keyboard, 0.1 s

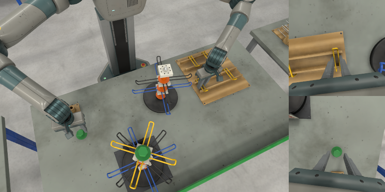R -317 893 279, 0 100 0, -96 0 -29, 57. L 342 922 568, 0 100 0, -92 0 -40, 21. Base. Camera 944, 1 88 47, 100 -1 0

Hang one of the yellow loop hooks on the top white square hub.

L> a1 r12 s1 q1 x21
